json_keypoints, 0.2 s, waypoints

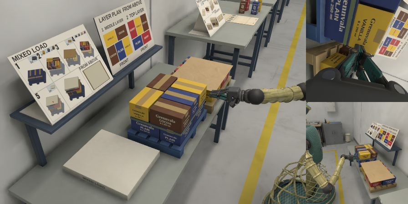R 695 104 195, 95 23 -22, 21 5 98, 0. Base. Camera 65 1311 1040, 55 -61 -56, -74 -67 0
{"arm": {"points": [580.7, 76.7, 220.5, 692.5, 103.5, 184.8, 696.7, 104.6, 204.3]}, "base": [0.0, 0.0, 0.000]}

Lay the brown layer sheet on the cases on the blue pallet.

{"arm": {"points": [585.8, 24.9, 217.8, 698.8, 52.1, 186.3, 702.3, 52.9, 206.4]}, "base": [-0.1, 0.0, 0.000]}
